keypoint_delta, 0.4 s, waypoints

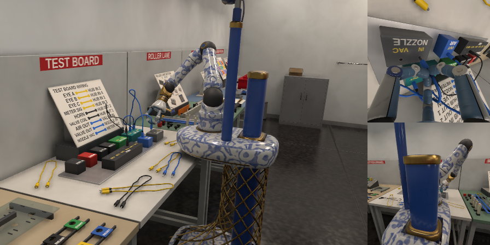R -166 487 1844, -35 81 -47, -49 -58 -65, 1, tips 0 -8 130, 9 1 135, -9 2 135. Base. Camera 597, 1 25 97, 100 -5 0

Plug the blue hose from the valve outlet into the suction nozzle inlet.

R495507492516514519510513511t500509494i478491480m523490480 B500500500
